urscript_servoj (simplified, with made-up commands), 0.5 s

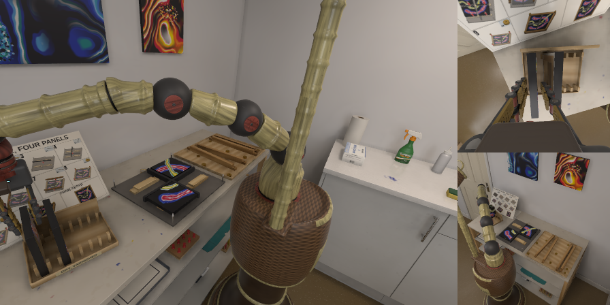R joints -50 58 7 41 -1 76 66, 562 623 1016, -1 -4 -100, -27 -96 4, 32. Torso joints 265. Base. Camera -115 752 1515, 42 -79 -45, -86 -51 10
servoj([-0.8701, 1.0099, 0.1262, 0.7083, -0.0180, 1.3224, 1.1495])
rq_move(193)
set_torso([0.265])
set_base([0.000, 0.000, 0.0000])

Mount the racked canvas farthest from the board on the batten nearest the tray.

servoj([-0.8704, 1.0158, 0.1326, 0.7104, -0.0182, 1.3067, 1.1500])
rq_move(238)
